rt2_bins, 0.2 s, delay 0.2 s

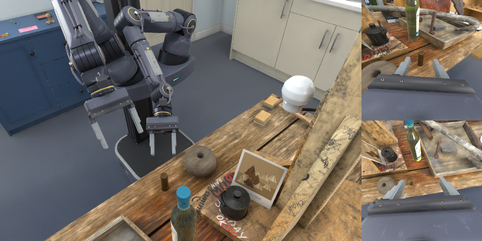R 530 -402 266, 64 -6 -76, -9 -100 0, 92. L 531 -277 110, 73 -55 -41, -60 -80 0, 60. Camera 995 -570 748, -58 46 -67, 63 77 -1

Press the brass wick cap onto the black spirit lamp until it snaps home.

0 128 128 128 128 128 128 42 128 128 128 128 128 128 115
